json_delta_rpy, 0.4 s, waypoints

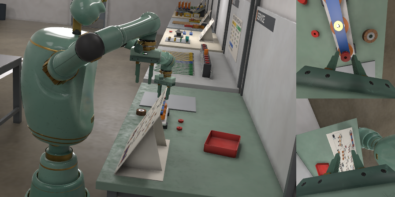R 384 -238 378, 0 0 -100, -100 4 0, 36. L 451 465 111, 0 0 -100, -89 45 0, 40. Base. Camera 490 -1731 769, -5 95 -30, 99 8 9

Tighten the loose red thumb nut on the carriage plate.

{"right": {"position": {"x": 0.0, "y": 0.2, "z": 0.1}}, "left": {"position": {"x": -0.2, "y": -0.2, "z": 0.1}, "rotation": {"roll": 0.1, "pitch": 0.1, "yaw": 40.2}, "grip": 0.18}}
